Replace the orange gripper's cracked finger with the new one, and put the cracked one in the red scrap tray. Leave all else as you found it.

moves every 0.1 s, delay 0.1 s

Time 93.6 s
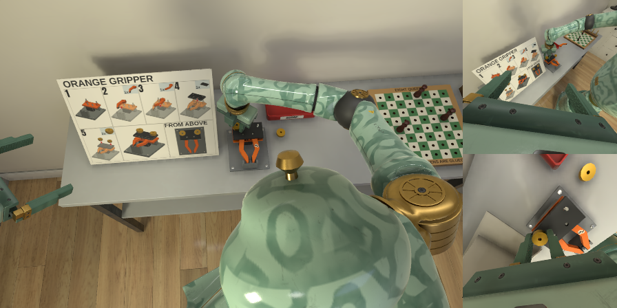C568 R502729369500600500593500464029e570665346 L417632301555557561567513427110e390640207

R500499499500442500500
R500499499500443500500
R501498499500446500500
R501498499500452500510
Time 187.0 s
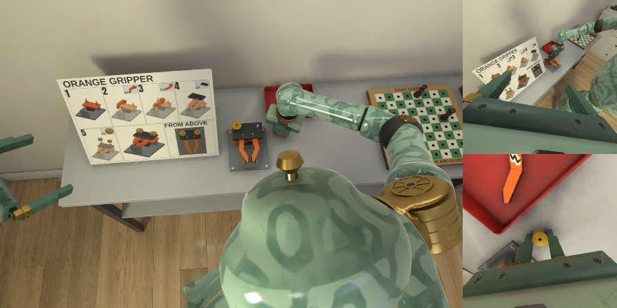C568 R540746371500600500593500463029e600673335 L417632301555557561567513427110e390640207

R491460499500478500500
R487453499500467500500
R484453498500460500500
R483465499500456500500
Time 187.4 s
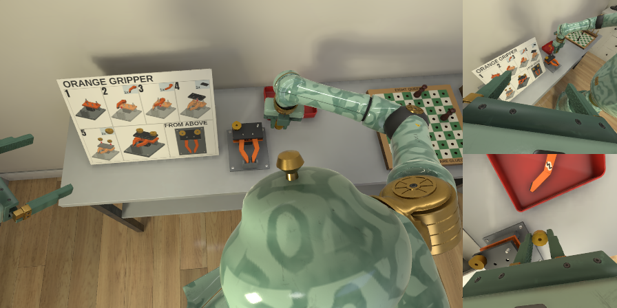C568 R535728371499600501600501504029e600667339 L417632301555557561567513427110e390640207

R482479499500455500500e486499506
R482491499500455500500
R482496498500455500500
R482499499500455500500
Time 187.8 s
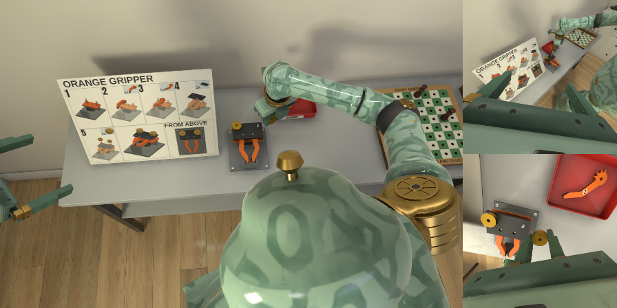C568 R527722371499600500577500564029e594667341 L417632301555557561567513427110e390640207

R482501499501456500500
R483506499501461500500
R487510499501467500500
R491509499500478500500
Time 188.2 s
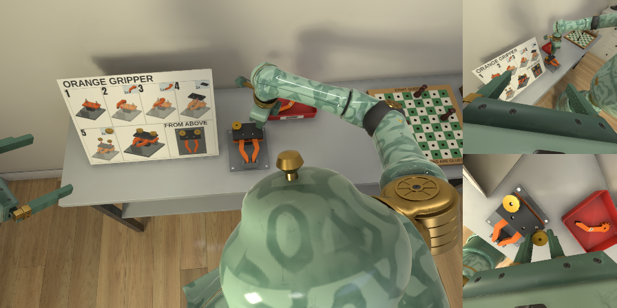C568 R521725370500600500531500595029e587669342 L417632301555557561567513427110e390640207

R495505499500488501500
R499502499
R501500499500499500500
hold
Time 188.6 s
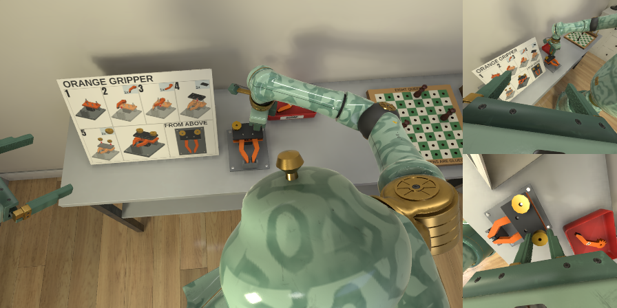C568 R519726370499600500520500598029e586670341 L418632301555557561567513427110e390640207

R500499500
R500500500
hold
R500501500
R500501500
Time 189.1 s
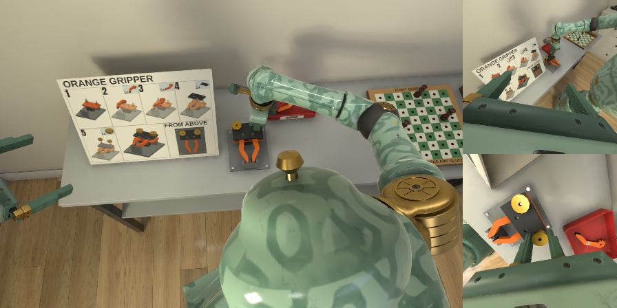C568 R519727370500600500520500598029e586670341 L417632301555557561567513427110e390640207

R500502499
R500503499
R500505499
R500504500
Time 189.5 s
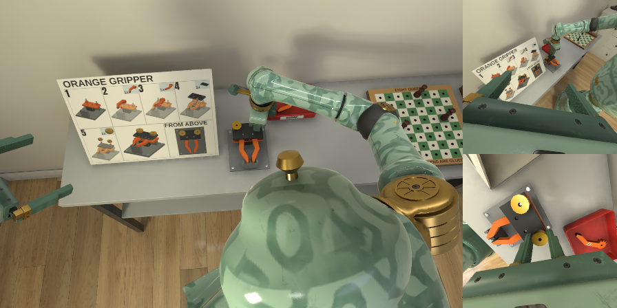C568 R519728370500600500520500598029e586671341 L417632301555557561567513427110e390640207

R500504500
hold
hold
R499499500500520500500
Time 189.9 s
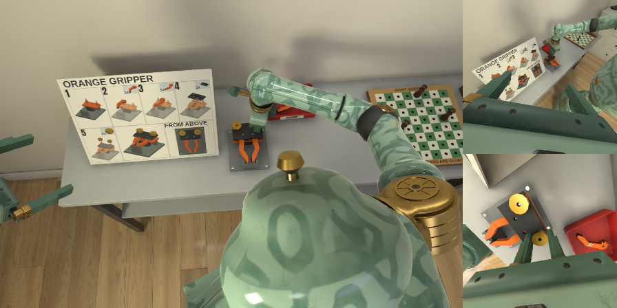C568 R519729370500600500520500598029e585671341 L418632301555557561567513427110e390640207

R499499500500541500500
R499499500500553501500
R499499500500556501500e500502499
R499499500500559500500
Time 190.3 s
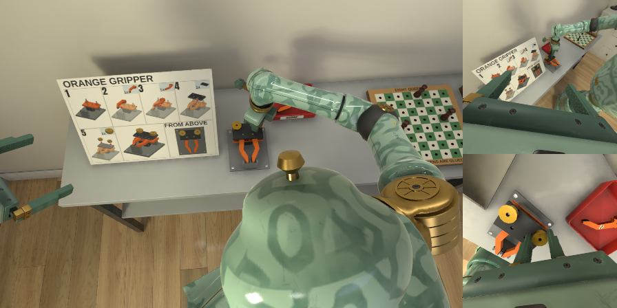C568 R520729370500600500570500572029e586671341 L418632301555557561567513427110e390640207

R499499500500559500500
R499499500500559501500
R499499500500558501500
R499499500500558501500
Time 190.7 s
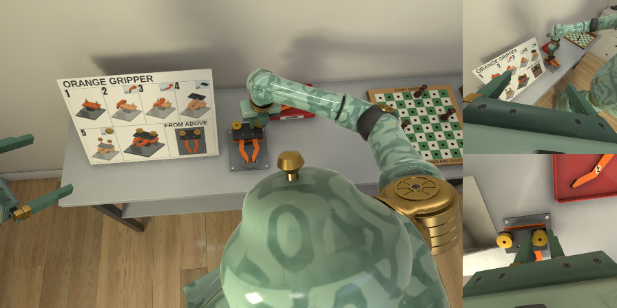C568 R520729370500600500600500496029e586671341 L418632301555557561567513427110e390640207

R499499500500559501500
R499499500500559501500
R499499500500559501500e499502499
R499499500500559501500
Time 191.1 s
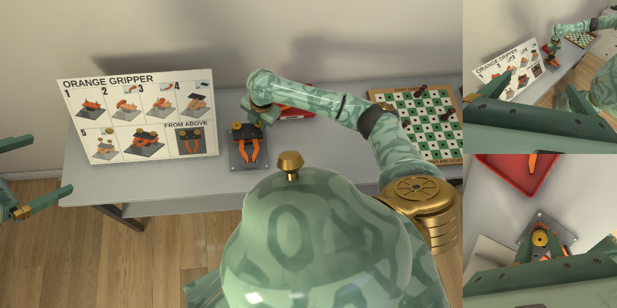C568 R520729370500600500564500423029e586671341 L418632301555557561567513427110e390640207

R499499500500559501500
R499499500500559501500
R499499500500559501500
R499499500500558501500
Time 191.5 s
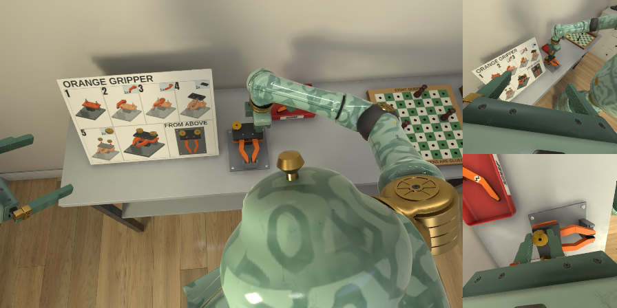C568 R520729370500600500485500401029e586671341 L418632301555557561567513427110e390640207

R499499500500559501500
R499499500500559501500
R499499500500559501500e499502499
R499499500500559501500
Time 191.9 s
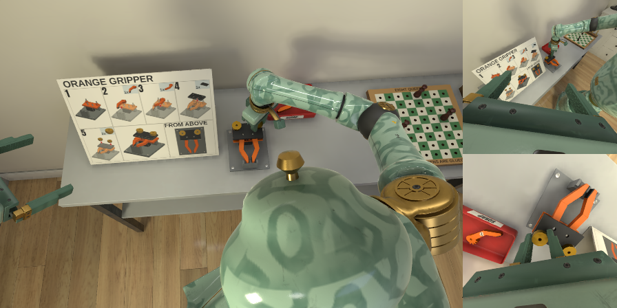C568 R520729370500600500423500436029e586670341 L418632301555557561567513427110e390640207

R499499500500559501500
R499499500500559501500
R499499500500558501500
R499499500500555501500
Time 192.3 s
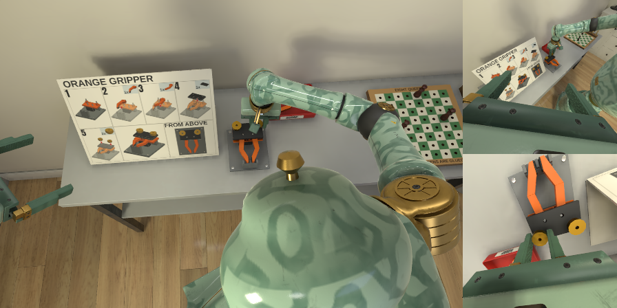C568 R520729370500600500403500525029e586670341 L418632301555557561567513427110e390640207

R499499500500550501510
R499499500500532501509
hold
hold
